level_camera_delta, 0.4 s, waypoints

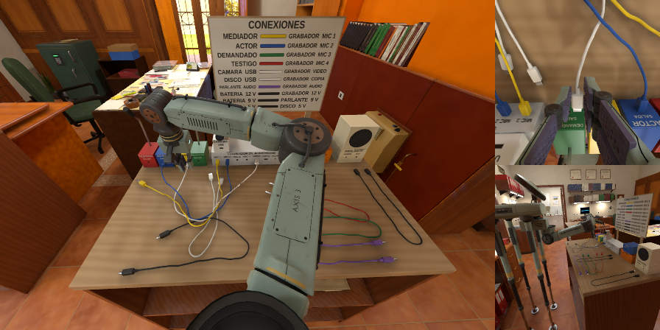R -222 426 489, 0 97 23, -100 0 1, 16. Base. Head 0 41. Camera 506, 0 66 75, 100 0 0

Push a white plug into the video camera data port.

R601472502499494500493 B500500500
